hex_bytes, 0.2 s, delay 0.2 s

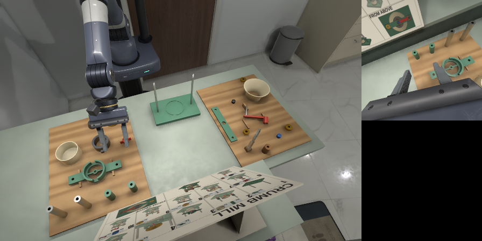R -212 584 312, 13 76 -64, -97 -3 -23, 58. Base. Camera 1582, 0 82 58, 100 0 0

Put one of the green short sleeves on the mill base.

80C7AF9407E385582C791800800800
